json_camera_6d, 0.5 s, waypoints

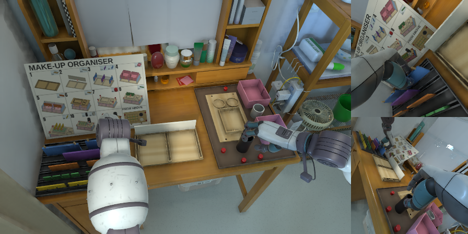R 274 87 865, -25 29 92, -73 -68 1, 30, tips 21 32 153, 30 83 155, 6 83 154. L -263 86 912, -41 59 69, 16 79 -59, 2, tips 22 -46 153, 30 -68 155, 6 -69 154. Base. Camera 1605, 4 -61 -79
{"right": {"position": [0.274, 0.087, 0.865], "rotation": [-0.632, 0.674, -0.382, -0.733, -0.680, 0.012], "gripper": 0.030, "thumb": [0.021, 0.032, 0.153], "index": [0.030, 0.083, 0.155], "middle": [0.006, 0.083, 0.154]}, "left": {"position": [-0.263, 0.086, 0.912], "rotation": [0.899, 0.132, 0.418, 0.156, 0.794, -0.587], "gripper": 0.002, "thumb": [0.022, -0.046, 0.153], "index": [0.030, -0.068, 0.155], "middle": [0.006, -0.069, 0.154]}, "base": [0.000, 0.000, 0.000]}

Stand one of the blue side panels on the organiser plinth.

{"right": {"position": [0.274, 0.087, 0.864], "rotation": [-0.633, 0.670, -0.387, -0.733, -0.680, 0.020], "gripper": 0.030, "thumb": [0.021, 0.032, 0.153], "index": [0.030, 0.083, 0.155], "middle": [0.006, 0.083, 0.154]}, "left": {"position": [-0.190, 0.061, 0.885], "rotation": [0.900, 0.362, 0.244, -0.155, 0.788, -0.595], "gripper": 0.000, "thumb": [0.023, -0.056, 0.150], "index": [0.030, -0.060, 0.152], "middle": [0.006, -0.065, 0.152]}, "base": [0.000, 0.000, 0.000]}
